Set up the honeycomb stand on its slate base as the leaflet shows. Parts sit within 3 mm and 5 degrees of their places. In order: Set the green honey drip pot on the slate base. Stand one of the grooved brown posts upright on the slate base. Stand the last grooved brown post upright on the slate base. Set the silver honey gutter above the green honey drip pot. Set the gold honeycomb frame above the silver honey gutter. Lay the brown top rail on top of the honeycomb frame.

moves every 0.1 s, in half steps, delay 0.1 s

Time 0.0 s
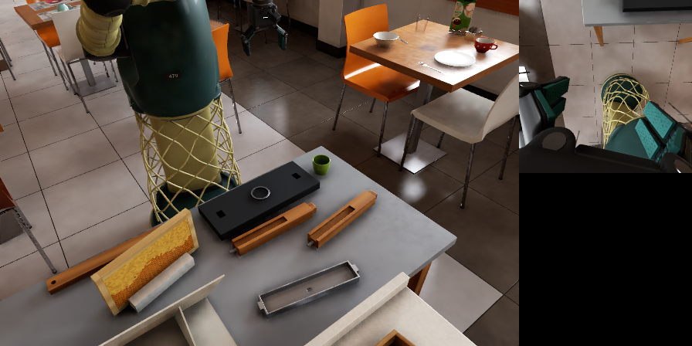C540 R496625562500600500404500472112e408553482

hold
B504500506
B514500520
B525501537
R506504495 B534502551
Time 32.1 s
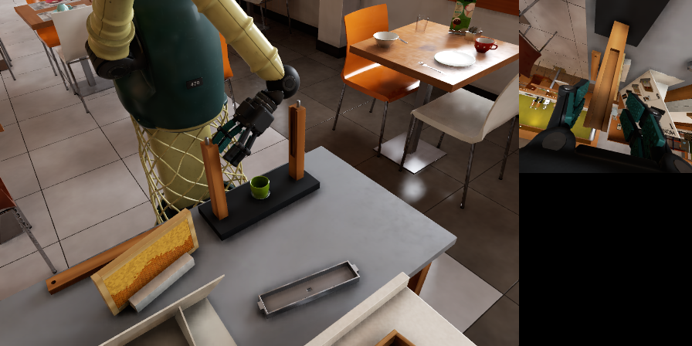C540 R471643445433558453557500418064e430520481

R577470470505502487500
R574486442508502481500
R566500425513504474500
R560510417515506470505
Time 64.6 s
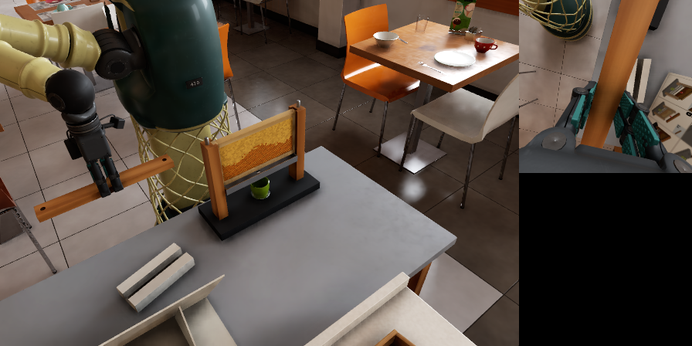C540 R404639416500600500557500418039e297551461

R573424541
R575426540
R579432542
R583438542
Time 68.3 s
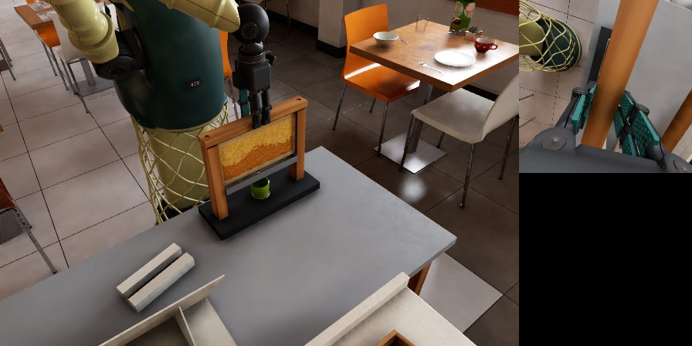C540 R490628460500600500557500418039e382517463

hold
hold
R502500500
hold
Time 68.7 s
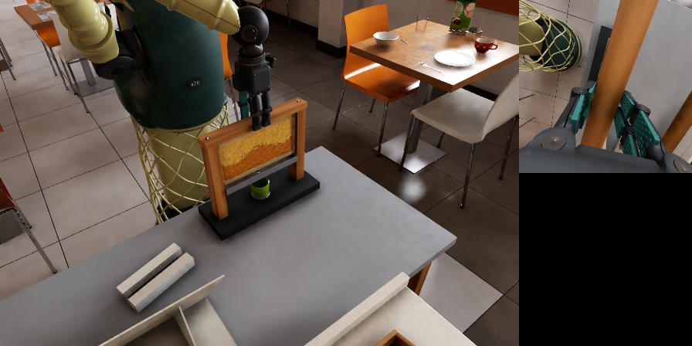C540 R490629460500600500557500418049e383517463

hold
hold
R500480500
R498458500500500500518
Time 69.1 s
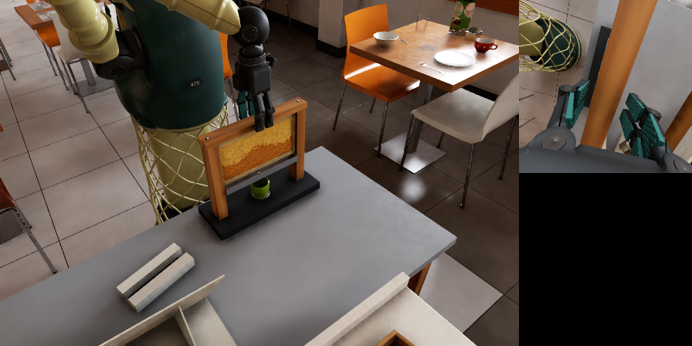C540 R490629460500600500557500418064e383517463

R498436504
R501424506500500500533
R502422504
R502432502500500500515
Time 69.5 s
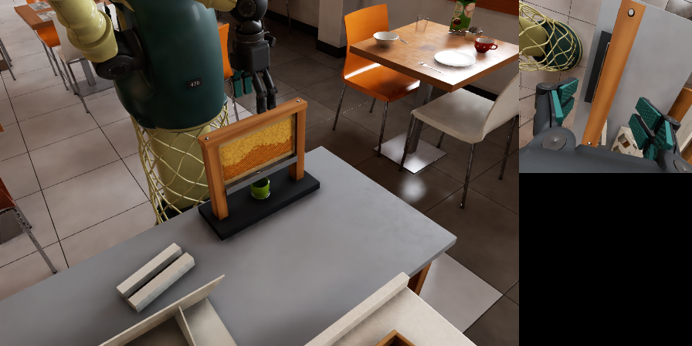C540 R490614460500600500557500418100e378514466

R500448500e486494505
R500458500500500500505
R500474498
R500484500
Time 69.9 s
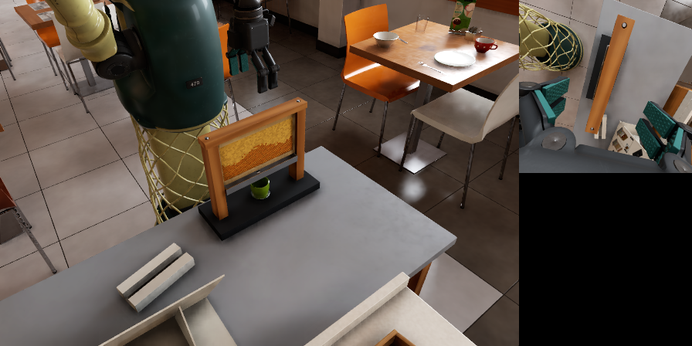C540 R490603460501600500557500418112e374512468

R500492500
hold
hold
hold
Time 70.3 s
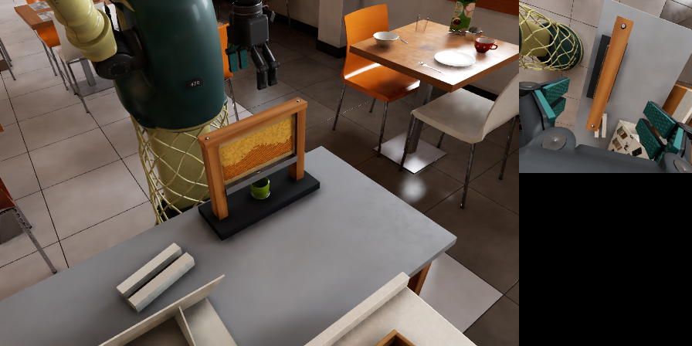C540 R490601460500600500557500418112e374512469

hold
hold
hold
hold
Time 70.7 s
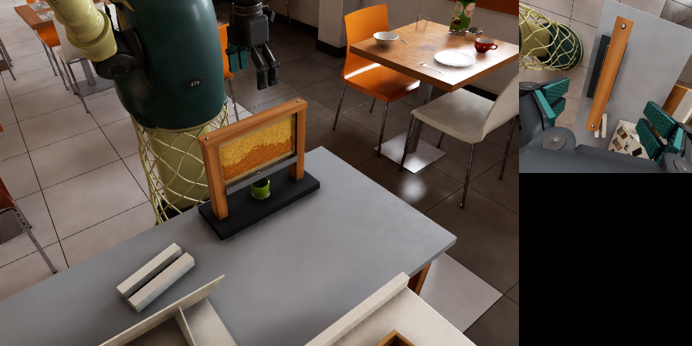C540 R490601460500600500557500418112e374512469

hold
hold
hold
hold
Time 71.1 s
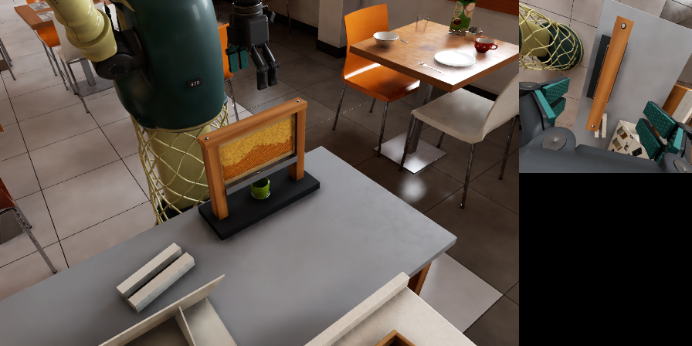C540 R490601460500600500557500418112e374512469

done
